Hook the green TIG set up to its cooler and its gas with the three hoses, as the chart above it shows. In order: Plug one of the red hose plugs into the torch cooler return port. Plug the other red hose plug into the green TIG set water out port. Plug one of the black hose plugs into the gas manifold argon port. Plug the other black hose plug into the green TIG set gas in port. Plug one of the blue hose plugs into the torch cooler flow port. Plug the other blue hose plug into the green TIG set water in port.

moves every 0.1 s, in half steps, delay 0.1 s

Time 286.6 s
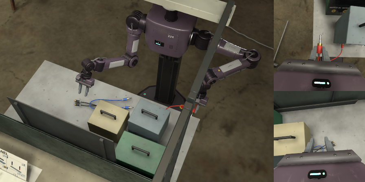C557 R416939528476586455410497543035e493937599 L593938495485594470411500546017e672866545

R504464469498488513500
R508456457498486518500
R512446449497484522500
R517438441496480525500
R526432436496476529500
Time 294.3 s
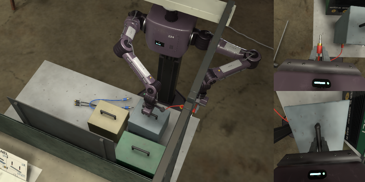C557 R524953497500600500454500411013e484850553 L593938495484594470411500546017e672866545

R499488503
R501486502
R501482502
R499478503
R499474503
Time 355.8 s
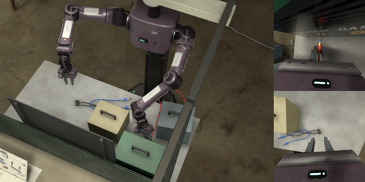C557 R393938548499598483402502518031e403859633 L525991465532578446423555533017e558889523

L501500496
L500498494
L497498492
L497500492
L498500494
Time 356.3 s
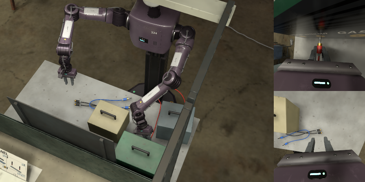C557 R393938548499598483402502518031e403859633 L524991463532578446423555533017e556890524

L499498496
L498500494
L497500492
L496500495
hold
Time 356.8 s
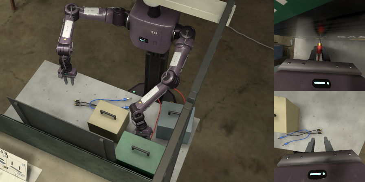C557 R393938548499598483402502518031e403859633 L524991461532578446423555533017e554890525

L500500500
hold
hold
L500500500
L499500496
L498500494
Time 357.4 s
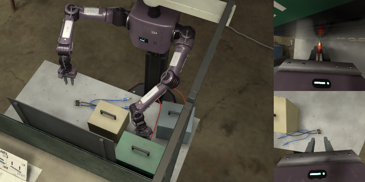C557 R393938548499598483402502518031e403859633 L523991461532578446423555533017e554891525

L498500494
L498500494
L497500492
L497500491
L497500491
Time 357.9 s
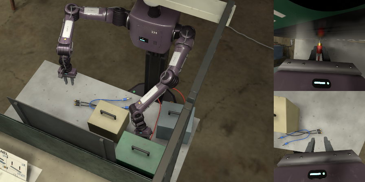C557 R393938548499598482402502518031e403859633 L523991460533578446423555533017e553891526

L496500489
L495500487
L497500486
L499500490
L499500492
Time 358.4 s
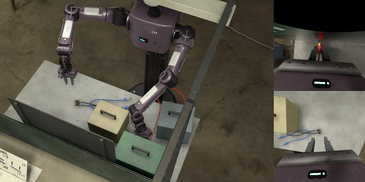C557 R393938548499598483402502518031e403859633 L523991459533578446423555533017e552892526

L497502492
L497500491
L499500490
L499500490
L499500490
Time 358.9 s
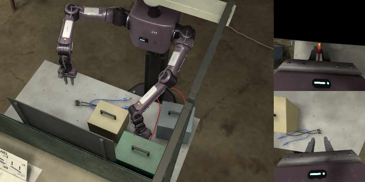C557 R393938548499598482402502518031e403859633 L522991458533578446423555533017e551892527

L498500488
L497500486
L495500485
L494500483
L494500481499502503500
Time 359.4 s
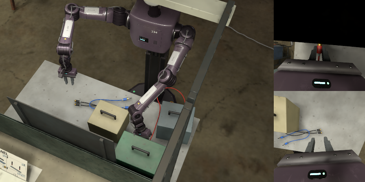C557 R394938548499598482402502518031e403859632 L522991458533578447423555533017e550893528

L493500479
L501502497500500500500
L499500498499502503500
hold
hold
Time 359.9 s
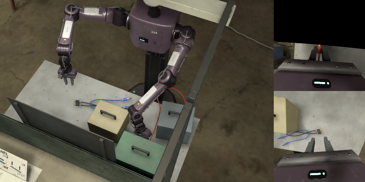C557 R393939547499598483402502518031e403859632 L522991458533578447423555533017e551892527

L499500496
hold
hold
L497500499499502503500
L500500500
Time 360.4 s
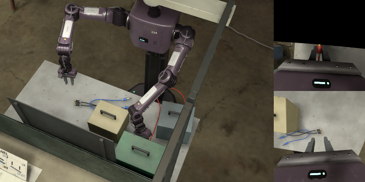C557 R393938548499598483402502518031e403859633 L522991458533578447423555533017e551892527

L501500502
L501500504
L502500506
L503500508
L503500509
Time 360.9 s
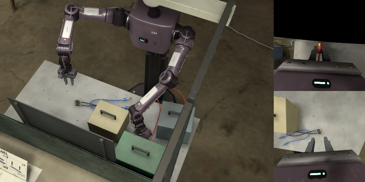C557 R393938548499598483402502518031e403859633 L522991458532578446423555533017e553892526

hold
hold
hold
Re499508490
Re499518490
Re498520488
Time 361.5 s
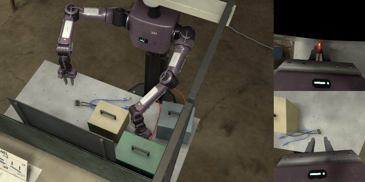C557 R393938548499598483402502518031e402861633 L522991458532578446423555533017e553891526

Re498520488
hold
Re499518490
Re499524490 Le497508503
hold
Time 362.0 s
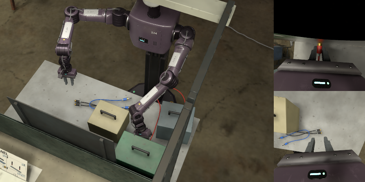C557 R393939548499598483402502518031e402866634 L522991458532578445423555533017e554892525

Re499512490 Le492506507
hold
hold
hold
L503496503500500500500
hold
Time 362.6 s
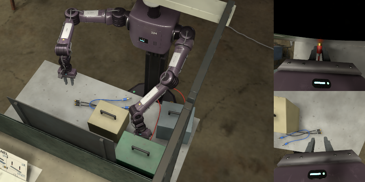C557 R393938548499598483402502518031e402868633 L522991458532578446423555533017e553892526

hold
hold
L503498503
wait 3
L503498503500500500515
L504498505
L504500507
L505500509
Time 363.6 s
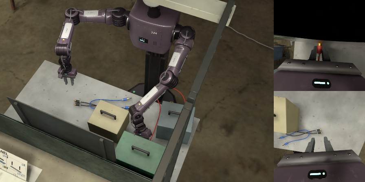C557 R393938548499598483402502518031e402868633 L522991458532578446423555533020e553892526

L504498505500502500500
hold
hold
hold
L504496505
